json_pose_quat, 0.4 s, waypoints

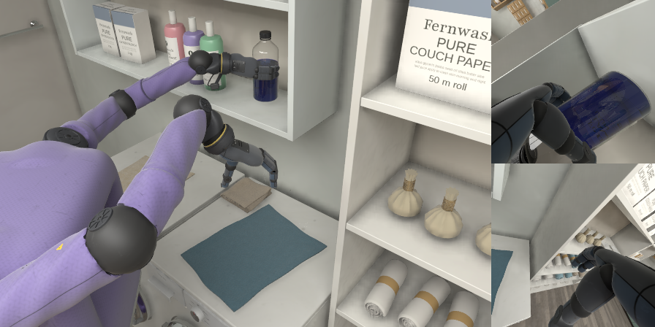R 489 73 531, 0 0 -100, 100 0 0, 83, tips 17 -11 104, 26 92 107, 7 92 107. L 568 584 574, 74 65 -18, -66 75 -2, 72, tips 16 7 105, 26 -81 107, 7 -81 107. Camera 478 -628 1062, 1 82 -57, 100 -4 -5
{"right": {"position": [0.489, 0.073, 0.531], "rotation": [0.000, -0.707, -0.707, 0.003], "gripper": 0.083, "thumb": [0.017, -0.011, 0.104], "index": [0.026, 0.092, 0.107], "middle": [0.007, 0.092, 0.107]}, "left": {"position": [0.568, 0.584, 0.574], "rotation": [0.600, -0.275, 0.718, 0.219], "gripper": 0.072, "thumb": [0.016, 0.007, 0.105], "index": [0.026, -0.081, 0.107], "middle": [0.007, -0.081, 0.107]}}

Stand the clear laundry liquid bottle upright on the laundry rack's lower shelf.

{"right": {"position": [0.490, 0.073, 0.531]}, "left": {"position": [0.568, 0.584, 0.568], "gripper": 0.057, "thumb": [0.014, -0.023, 0.107], "index": [0.026, -0.053, 0.102], "middle": [0.007, -0.065, 0.105]}}
